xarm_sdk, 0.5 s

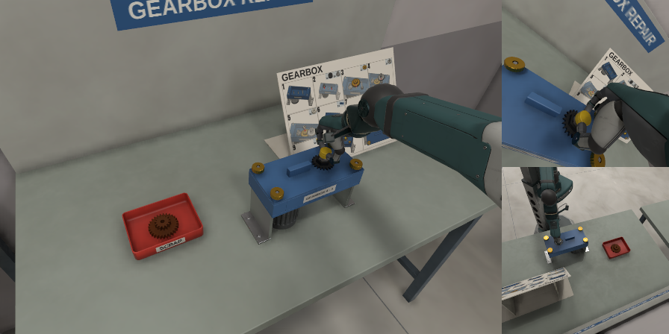R 476 -446 180, 0 0 -100, 67 -75 0, 11, tips 17 28 107, 19 64 108, 6 45 63. Base. Camera 369 170 699, 32 -65 -69, -88 -47 3
arm.set_servo_cartesian([476.4, -445.9, 180.5, 179.9, 0.1, 41.7])
arm.set_gripper_position(100)
arm.move_thumb(17.1, 27.9, 107.1)
arm.move_index(18.9, 63.8, 108.4)
arm.move_middle(6.3, 44.6, 62.9)
base.move(0.0, 0.0, 0.0)

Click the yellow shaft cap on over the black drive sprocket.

arm.set_servo_cartesian([475.8, -445.7, 174.8, 179.9, 0.1, 41.7])
arm.set_gripper_position(0)
arm.move_thumb(19.0, 40.3, 100.8)
arm.move_index(21.0, 49.0, 101.1)
base.move(-0.1, 0.0, 0.0)
